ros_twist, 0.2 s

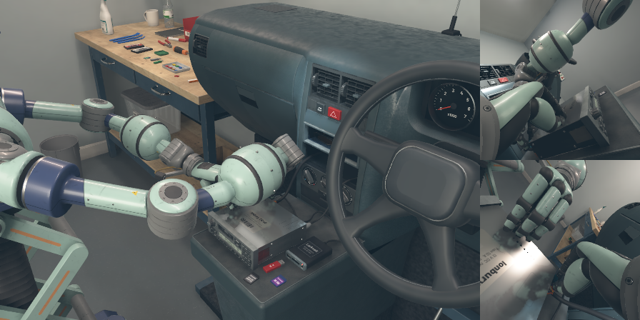R 652 -331 48, 28 4 -96, -4 100 3, 0, tips 14 35 124, 16 54 126, 6 44 65, -10 43 57. L 523 -333 64, 19 -59 -78, -23 75 -62, 0, tips 14 -47 122, 21 -53 126, 4 -51 125, -12 -51 122. Camera 0 -1102 713, 51 71 -49, 80 -60 -2

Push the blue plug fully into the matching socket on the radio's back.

right_twist: {linear: {x: 0.000, y: 0.000, z: 0.000}, angular: {x: 0.00, y: 0.00, z: 0.00}}
right_gripper: {position: 0.000}
right_thumb: {thumb_x: 0.002, thumb_y: 0.013, thumb_z: -0.008}
right_index: {index_x: 0.004, index_y: -0.018, index_z: -0.009}
right_middle: {middle_x: 0.000, middle_y: 0.000, middle_z: 0.000}
right_ring: {ring_x: 0.000, ring_y: 0.001, ring_z: -0.006}
left_twist: {linear: {x: -0.001, y: 0.004, z: -0.009}, angular: {x: 0.00, y: 0.00, z: 0.00}}
left_gripper: {position: 0.000}
left_thumb: {thumb_x: 0.000, thumb_y: 0.000, thumb_z: 0.000}
left_index: {index_x: 0.000, index_y: 0.000, index_z: 0.000}
left_middle: {middle_x: 0.000, middle_y: 0.000, middle_z: 0.000}
left_ring: {ring_x: 0.000, ring_y: 0.000, ring_z: 0.000}
